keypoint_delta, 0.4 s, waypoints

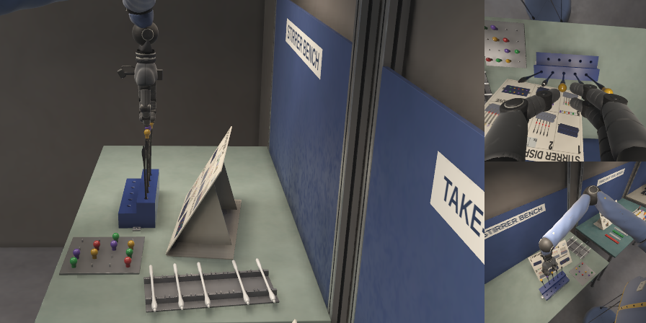R -279 552 1887, 0 100 0, -8 0 100, 17, tips 0 -21 176, 15 17 177, -15 20 177. Base. Camera 866, 1 34 94, 100 -3 0

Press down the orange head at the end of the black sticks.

R498480578500500495499500504t500498501i500503501m500501501 B500500500
